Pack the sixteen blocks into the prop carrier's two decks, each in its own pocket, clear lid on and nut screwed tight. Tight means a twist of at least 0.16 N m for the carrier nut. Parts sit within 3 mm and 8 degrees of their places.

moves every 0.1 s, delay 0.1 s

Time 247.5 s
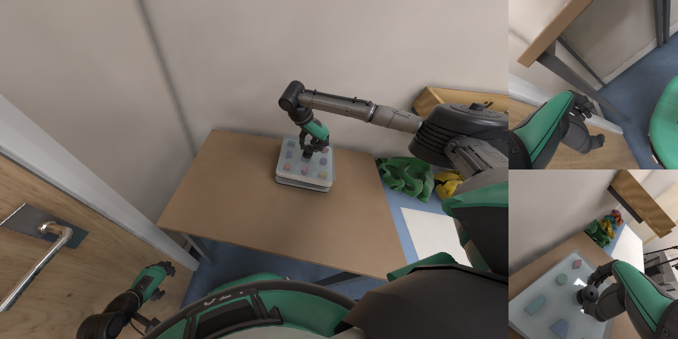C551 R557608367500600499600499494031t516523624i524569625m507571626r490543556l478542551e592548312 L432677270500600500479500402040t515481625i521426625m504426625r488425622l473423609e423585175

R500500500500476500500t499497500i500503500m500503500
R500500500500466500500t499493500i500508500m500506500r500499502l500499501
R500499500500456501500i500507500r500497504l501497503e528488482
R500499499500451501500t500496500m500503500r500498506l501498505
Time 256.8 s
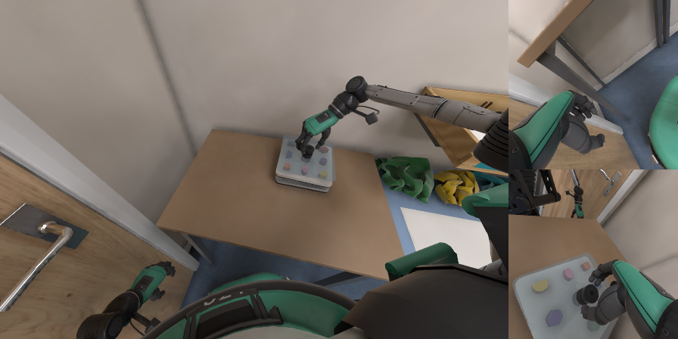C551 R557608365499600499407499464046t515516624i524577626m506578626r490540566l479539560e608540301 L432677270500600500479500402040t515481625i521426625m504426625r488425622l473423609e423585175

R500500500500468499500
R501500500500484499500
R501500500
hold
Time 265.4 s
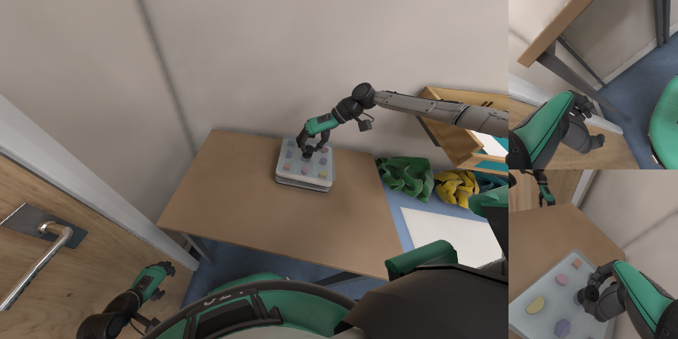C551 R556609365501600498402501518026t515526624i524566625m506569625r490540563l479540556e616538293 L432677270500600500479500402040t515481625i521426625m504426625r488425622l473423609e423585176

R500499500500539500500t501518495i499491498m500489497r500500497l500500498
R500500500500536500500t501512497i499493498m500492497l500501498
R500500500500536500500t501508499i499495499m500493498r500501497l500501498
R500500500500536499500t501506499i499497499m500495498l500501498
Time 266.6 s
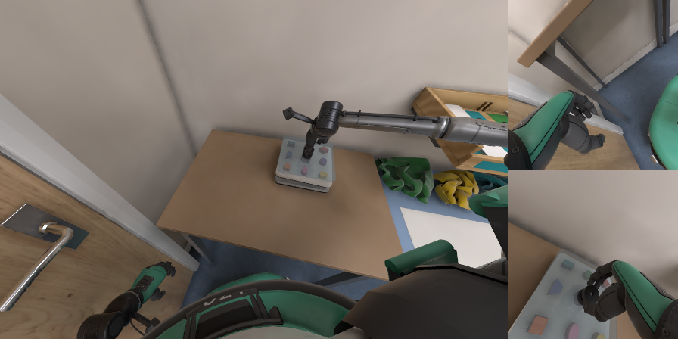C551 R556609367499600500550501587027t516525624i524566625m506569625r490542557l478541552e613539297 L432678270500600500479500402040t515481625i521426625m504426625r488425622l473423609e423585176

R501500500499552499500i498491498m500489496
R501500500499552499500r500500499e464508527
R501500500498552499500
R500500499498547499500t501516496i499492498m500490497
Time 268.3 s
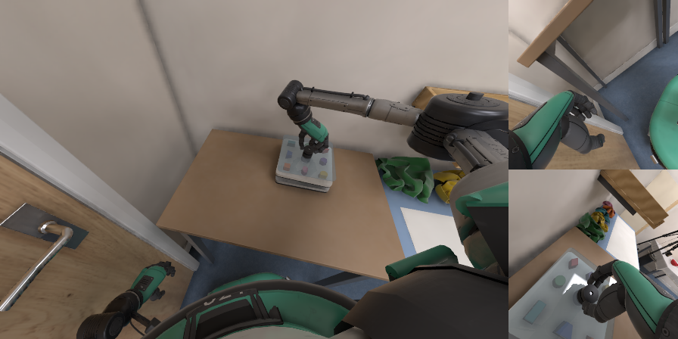C551 R557609367501600499599499484033t516522624i525569626m507571626r490543556l478542551e591544313 L432678270500600500479500402040t515481625i521426625m504426625r488425622l473423609e423585176

R500500500500452500500i499507500m500505500r500498506l501498505
R500500499500448500500m500503500r500499504l501498506
R500499498500447501500r500500502l501499503e535489473
R500499499500447501500r500500502l500500502
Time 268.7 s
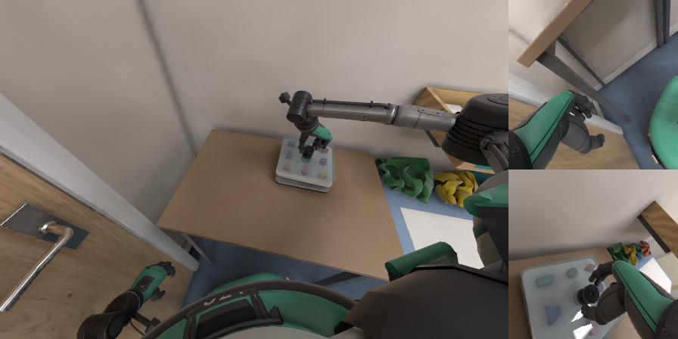C551 R556609367501600499588500548046t515517624i524578625m506578626r490541561l478540556e602541307 L432678270500600500479500402040t515481625i521426625m504426625r488425622l473423609e423585176

R499499499500447501500l500500502
R500500499501447501500r500500502
R501500499501447501500r500500502
R501499499501451501500r500500502
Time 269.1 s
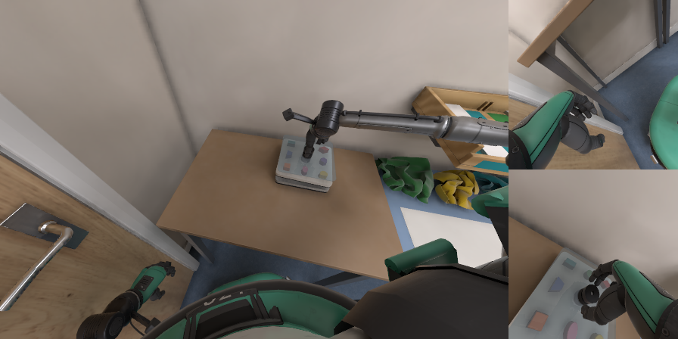C551 R556609366501600498527501596046t515516624i524578626m506578626r490541563l478540558e616538293 L432678270500600500479500402040t515481625i521426625m504426625r488425622l473423609e423585176

R501499499500456501500r500500502l501499501
R501499500500459501500
R502499501500462501500
R502499501500465501500
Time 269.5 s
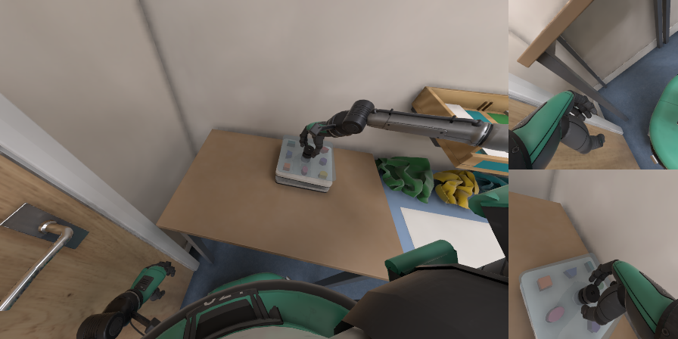C551 R556609365501600498459502591046t515516624i524578626m506578626r490541565l479539559e621536284 L432678270500600500479500402040t515481625i521426625m504426625r488425622l473423609e423585176

R502499501500465502500
R501499501500464501500
R501500501500463501500e490501517
R500499501500459501500
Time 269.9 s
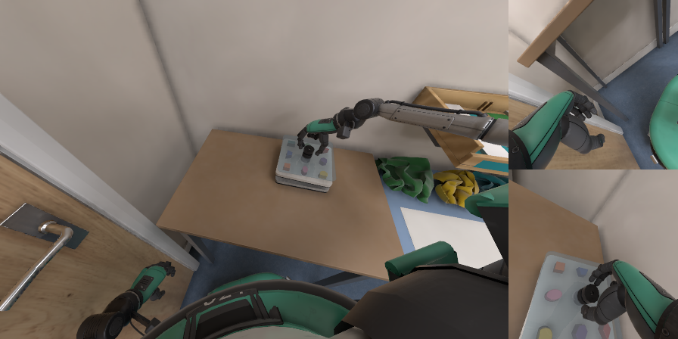C551 R556609365501600498418502557046t515516624i524578626m506578626r490541565l479539560e620537286 L432678270500600500479500402040t515481625i521426625m504426625r488425622l473423609e423585176

R500499501500453501500
R500500500500448500500
R501500501500447500500e466506537
R501500501500450500500
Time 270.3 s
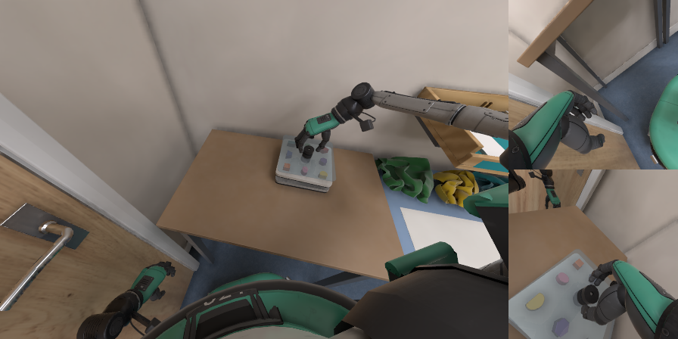C551 R556609365500600499400500493046t515516624i524578626m506578626r490541565l479539560e612539297 L432678270500600500479500402040t515481625i521426625m504426625r488425622l473423609e423585176

R500499501500456500500
R500500499499467499500
R501500500499484499500
R501500500
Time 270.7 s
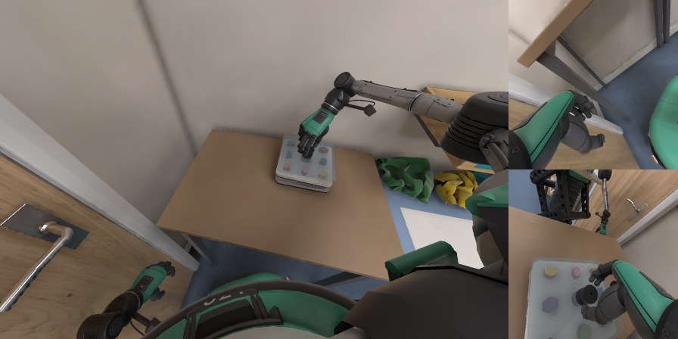C551 R557609366499600499424498435046t515516624i524578626m506578626r490541565l479539560e599541309 L432678270500600500479500402040t515481625i521426625m504426625r488425622l473423609e423585176

R501500499500499499500
hold
R500500500
R500500500500501500500t500505500i500495500m500494500
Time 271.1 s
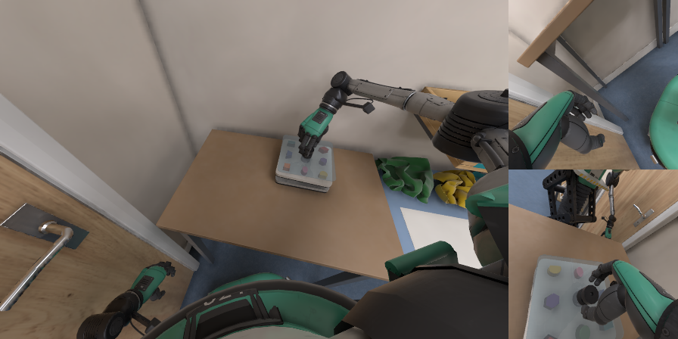C551 R557609366500600499427499432046t515516624i524578626m506578626r490541565l479539560e597541310 L432678270500600500479500402040t515481625i521426625m504426625r488425622l473423609e423585176

R500500500500502500500
R500500500500503500500i500494500m500494500
R500499500500504500500t500504500i500494500m500494500
R500499500500506500500t500504500i500495500
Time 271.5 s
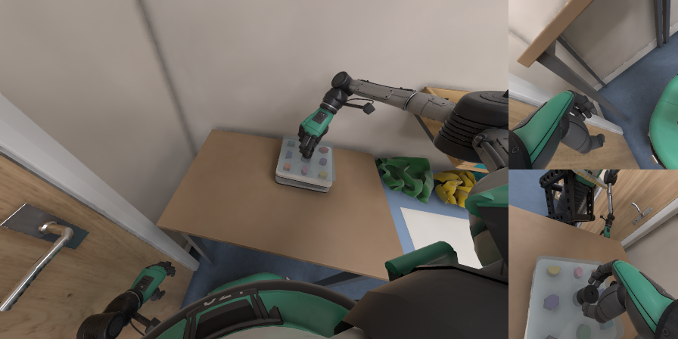C551 R557609366500600499425499434036t515521624i524572626m506571626r490541565l479539560e598541310 L432678270500600500479500402040t515481625i521426625m504426625r488425622l473423609e423585176

R500500500500510500500e508496495
R500500500500517500500t500506499i500497499m500496498
R500500500500527500500t502522494i499489497m499488495r500500498l500500498
R500500500500537500500t504536487i498482494m499481492r500500497
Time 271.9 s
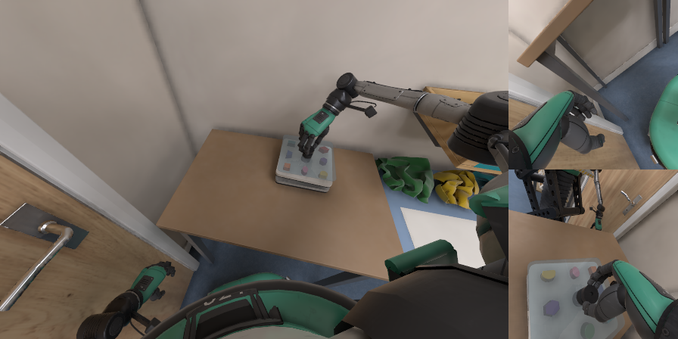C551 R557609366500600498413499451030t515523624i524568625m507569626r490541565l479539559e602540307 L432678270500600500479500402040t515481625i521426625m504426625r488425622l473423609e423585175

R500499499500545500500t504531489i498485495m499483493l501500497
R500499499500550500500t504532488i497484495m499482493r500500497
R500499500501551500500t503528491i498486496m499484494r500500497l501501497
R500499500501548500500t503522494i498489497m500487496
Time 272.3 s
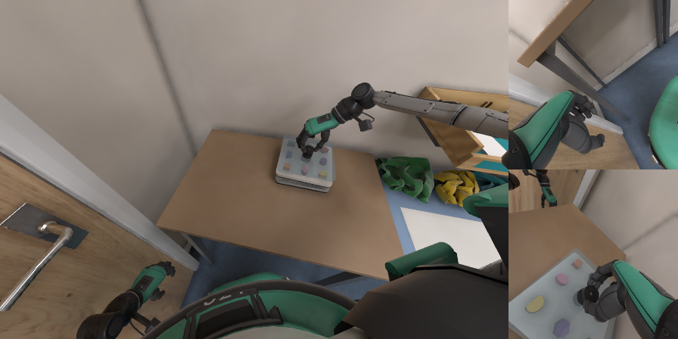C551 R556609365501600498401501517027t515525624i524566625m506568625r490540562l479539556e614539295 L432677270500600500479500402040t515481625i521426625m504426625r488425622l473423609e423585175

R500500500501542500500t502517496i499491498m500489497r500500497l500500498
R500500500500537500500t501512497i499494498m500491497l500500498
R500500500500536500500t501508498i499495499m500493498r500501497l500500498
R500500499500536500500t501506499i499497500m500494499l500501498
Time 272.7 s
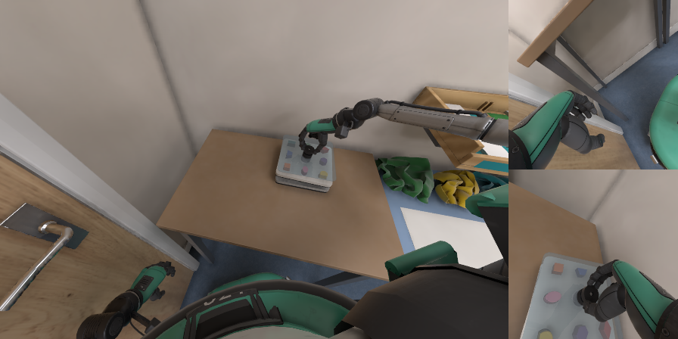C551 R556609366500600498429502571028t515524624i524567625m506569626r490540559l479540553e621537285 L432678270500600500479500402040t515481625i521426625m504426625r488425622l473423609e423585175

R499500499500535500500
R500501499500537499500t502510498i499495498m500492497r500501499l500501499e497498506
R500501500500542499500t502508498i499495498m500493497l500501499
R500501501500546499500t502505499i499496499m500494498r500502499
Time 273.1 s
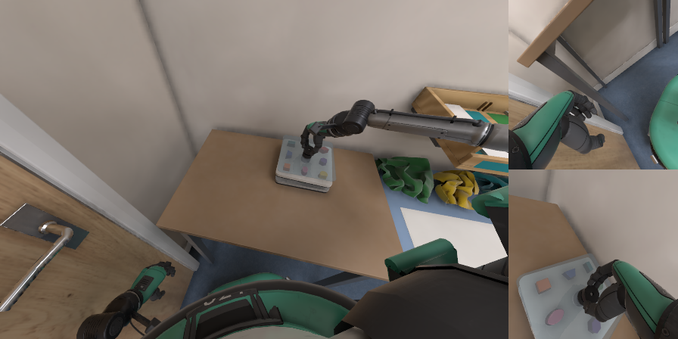C551 R556609366499600498477501597028t514525624i524567625m507570626r490542557l478541552e621537284 L432678270500600500479500402040t515481625i521426625m504426625r488425622l473423609e423585176

R500501501500549499500t502507498i499495499m500491497r500501500
R500500500500551498500t502514497i499492499m499489497l500500501e475504534
R501500500499552498500t503522494i498489497m499485495
R501500500499552499500i498488497l501500500
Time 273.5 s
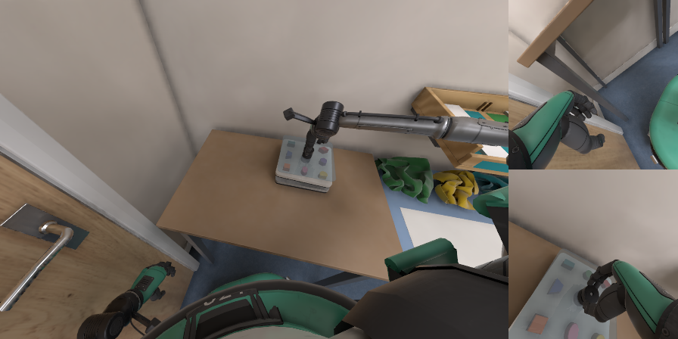C551 R556609367499600500548501588028t515525624i524567626m506569626r490543557l478542552e614538294 L432678270500600500479500402040t515481625i521426625m504426625r488425622l473423609e423585176

R500501500499552499500t502520495i498490497m500487496r499500499e464506533
R500501500499552498500t501517496i499491498m500489497l500500499
R500500500499552498500t501514497i499493498m500490497
R500501499499551499500t501511497i499494498m500492497
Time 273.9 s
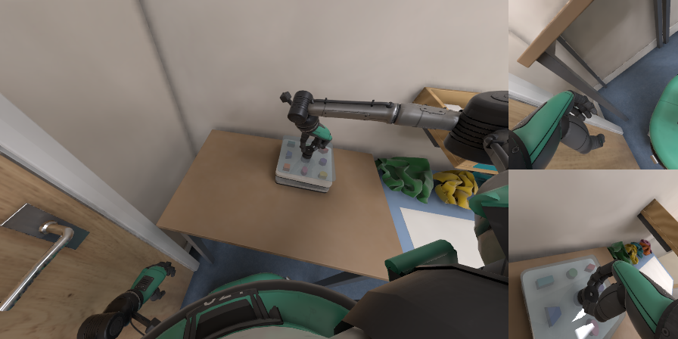C551 R556609367500600500596500530027t516525624i524566625m506568626r490543556l478542551e600540308 L432678270500600500479500402040t515481625i521426625m504426625r488425622l473423609e423585176

R500501499499545499500t500508499i499496499m500493498e473507515
R500500499499534499500t500506499i500497499m500494498
R499500499499518500500t500509498i499496499m500492497
R499501499499506500500t501511498i499495499
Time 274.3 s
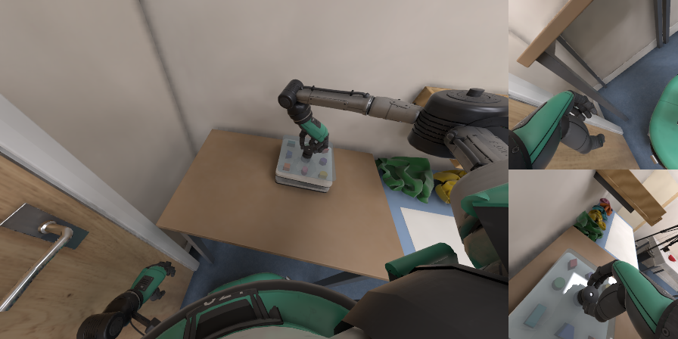C551 R557609367501600500596499472029t515524624i524566625m507569626r489543556l478542551e590543314 L432678270500600500479500402040t515481625i521426625m504426625r488425622l473423609e423585176

hold
Rt501513497i499494498m499491497
Rt501509498i499496499m499494498
R499500500499499500500t500502500i500499500m500498500
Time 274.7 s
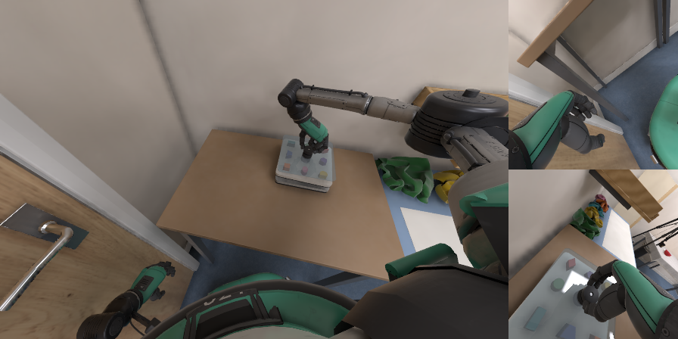C551 R557609367500600500595499470028t515524624i524566625m506569626r489543556l478542551e589544315 L432678270500600500479500402040t515481625i521426625m504426625r488425622l473423609e423585176

R499500499499497500500t500499500i500501500m501501500
R499500499500494500500t500498500i500501500m501501500
R499500500500488500500t499498500i500502500m500502500
R499500500500479500500t499497500i500502500m500502500
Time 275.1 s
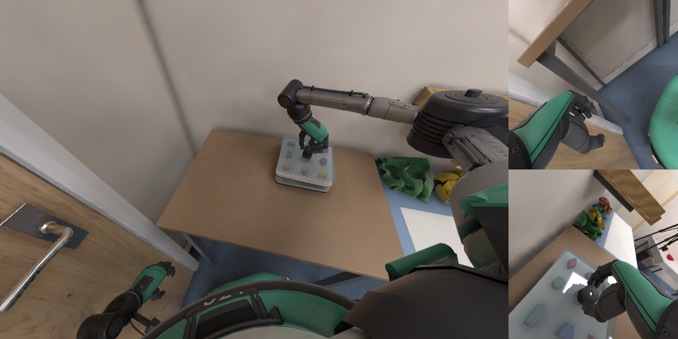C551 R557609367500600499597500476032t516522624i524569625m507571626r489543556l478542551e589544314 L432678270500600500479500402040t515481625i521426625m504426625r488425622l473423609e423585176

R499500500500469500500t499493500i500508500m500507499r500499502l500500501
R500500500500458500500t500495500i500509500m500508499r501497503l500500503
R500500499500450500500i500506500m499505499r500498506l501499503e531488481
R500499499500446500500m499501500r500499504l501498505
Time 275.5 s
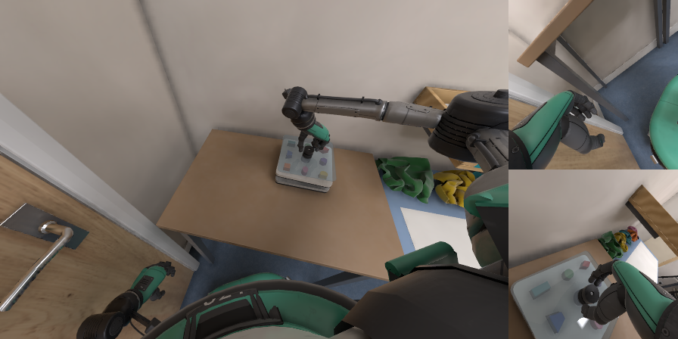C551 R556609367500600499596500528045t515517624i524577626m507578625r490540558l477541553e596542311 L432678270500600500479500402040t515481625i521426625m504426625r488425622l473423609e423585175

R499499499500446501500r500500503l501499503
R500500498501446501500r500500502l500500503
R500500498501446501500r500500502l500500502
R500499499500446501500r500500502
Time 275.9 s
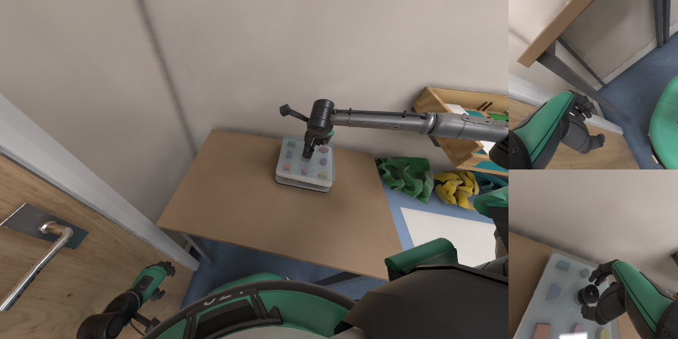C551 R556609366500600499546501589046t515516624i524578626m506578625r490540563l478540557e611538298 L432678270500600500479500402040t515481625i521426625m504426625r488425622l473423609e423585176

R501499499500448501500r500500502
R501499499501453501500r500500502l501500501
R501499500501458501500r500500502
R502499501500461501500
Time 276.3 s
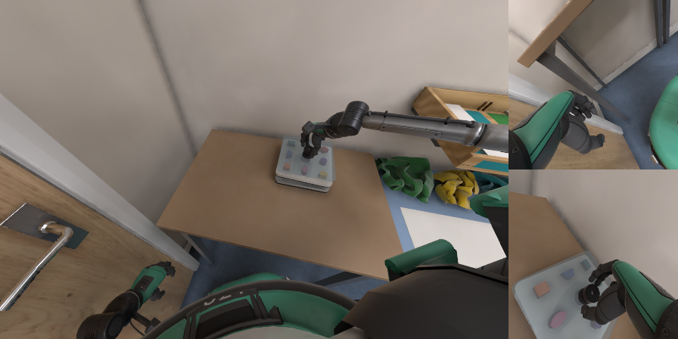C551 R556609365501600498473502596046t515516624i524578626m506578625r490540565l478540559e620537286 L432678270500600500479500402040t515481625i521426625m504426625r488425622l473423609e423585176

R502499501500464501500l500499501
R502499501500466502500
R502500501500465501500e495498510
R501500501500463501500
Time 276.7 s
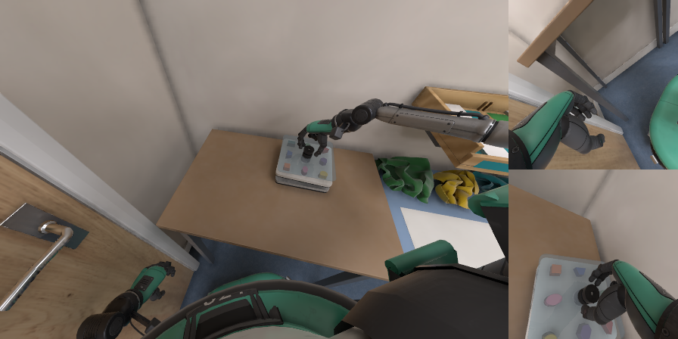C551 R556610365501600498427502568046t515516624i524578626m506578625r490540566l479539560e621536284 L432678270500600500479500402040t515481625i521426625m504426625r488425622l473423609e423585176

R500498502500461501500
R500500500500455501500
R501500500500450500500
R501500501500452500500
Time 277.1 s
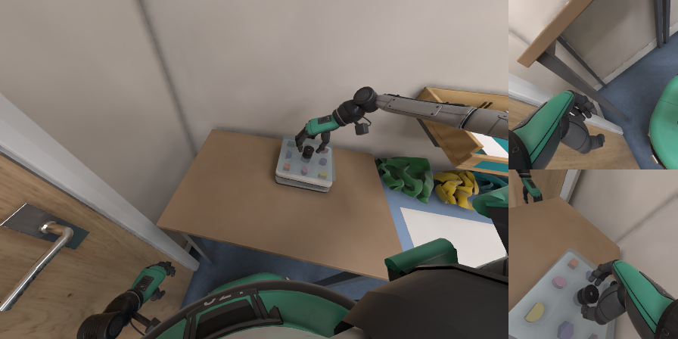C551 R556609365500600499401500512046t515516624i524578626m506578625r490540566l478539560e616537292 L432678270500600500479500402040t515481625i521426625m504426625r488425622l473423609e423585176

R500499501499457500500e470504531
R500500500499472500500
R500499500500488500500
hold
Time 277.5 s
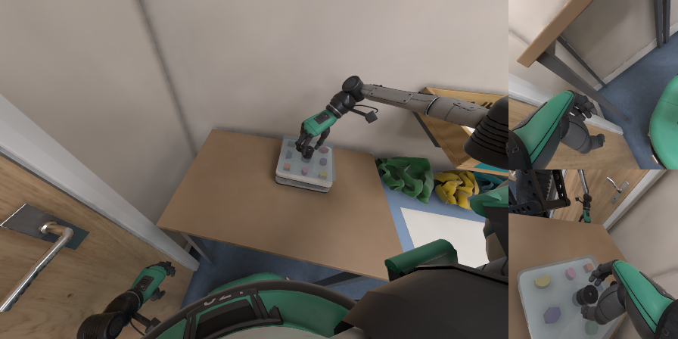C551 R557609365499600499408499461046t515516624i524578626m506578625r490540566l478539560e606539303 L433678270500600500479500402040t515481625i521426625m504426625r488425622l473423609e423585175

R501500500500500499500
R500500500t500501500i500498500m500499500
Rt500507500i500493500m500493500
R500500500500502500500t500511500i500489500m500488500
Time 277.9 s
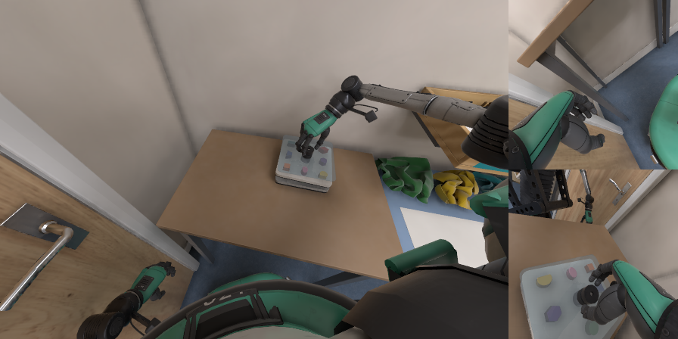C551 R557609365500600499408499460045t515517624i524577626m506577625r490540566l478539560e605540304 L432678270500600500479500402040t515481625i521426625m504426625r488425622l473423609e423585176

R500500500500503500500t500508499i499496499m500496499r500500499l500500499
R500500500500504500500t500499500i500498500m500499500r500501500l501500500
R501500500500508500500t500506499i499496499m500496499
R500499500500512500500t502524493i499486497m500487496r500501498l500500498
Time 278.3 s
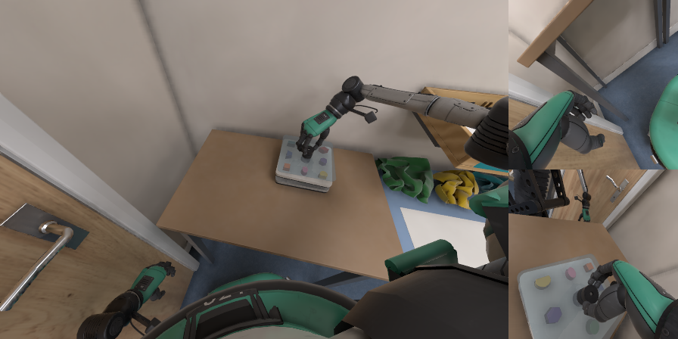C551 R556609366500600499406499465033t515522624i524570625m506571625r490540566l479539559e606539304 L432678270500600500479500402040t515481625i521426625m504426625r488425622l473423609e423585176

R500499500500520500500t504539484i497479493m499479492r500500497l500500497
R500500500500530500500t505543480i497477492m499477490l501500497
R500499500500539500500m499477490r500500497l501501497
R500499500500546500500i497477492r500500497
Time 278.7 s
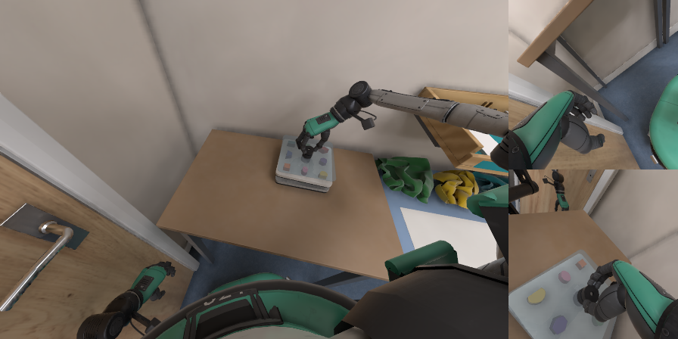C551 R556609365500600498400500501027t516526624i524567625m505569625r490540563l479539557e612539298 L432678270500600500479500402040t515481625i521426625m504426625r488425622l473423609e423585176

R500500500500546500500t504540482i497479493l500500498
R500500500501540500500t503535485i497481494m500481492r500500497l500500498
R500500501500536500500t502529489i498485495m501484494l500500498
R499500501500535500500t501522493i498489497m501487496r500501497l500501498
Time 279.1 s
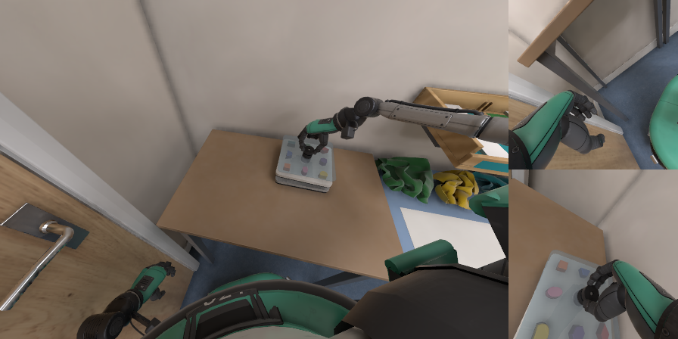C551 R556610366500600499420501560026t516526624i524567625m505569625r490540560l479540554e620537287 L432678270500600500479500402040t515481625i521426625m504426625r488425622l473423609e423585176

R499500500500535500500t500517495i498491498m501490497r500501497l500501498
R499500500500535500500t500515496i498493498m500491497
R500500500499537500500t501513497i498494498m500492497r500501498l500501499
R500500500499542500500t502517496i498492498m500489497e493499513
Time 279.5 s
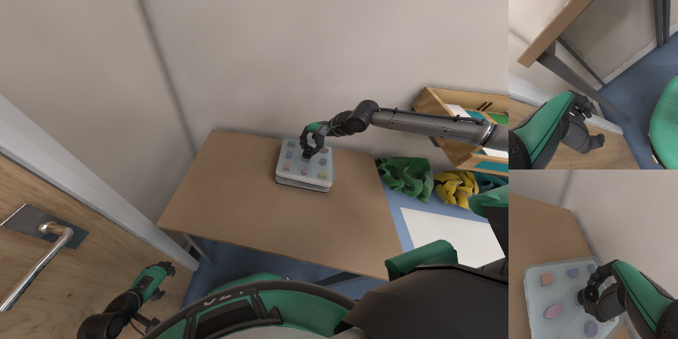C551 R556610366500600499461501592028t514525624i524567625m506570625r490541557l478541551e621536284 L432678270500600500479500402040t515481625i521426625m504426625r488425622l473423609e423585176

R500500501500547499500t503526491i498487496m499484494r499501500
R500500501500551499500t505537484i497481493m499479491
R501500501500554499500t505538484i497481493m499479491
R501500501499555499500t505538484i497480493m499478491r500501499e468503538
